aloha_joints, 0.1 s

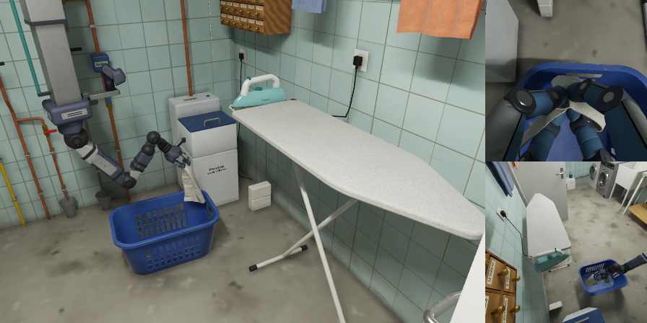R joints 12 27 122 0 -111 134, 498 -109 523, 61 -13 -78, -69 -58 -43, 0, tips 0 -9 147, 12 -1 148, 0 7 150, -10 2 148. Torso joints 28. Base. Camera -325 -1687 1466, 54 70 -47, 78 -62 -2
[0.216, 0.473, 2.127, 0.000, -1.929, 2.343, 0.00, 0.000, -0.009, 0.147, 0.012, -0.001, 0.148, 0.000, 0.007, 0.150, -0.010, 0.002, 0.148, 0.028, 0.000, 0.000, 0.000]

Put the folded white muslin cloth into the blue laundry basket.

[0.259, 0.443, 2.055, -0.003, -1.900, 2.323, 0.00, 0.000, 0.006, 0.139, -0.011, 0.000, 0.134, 0.000, -0.019, 0.133, 0.015, 0.000, 0.134, 0.028, 0.000, 0.000, 0.000]
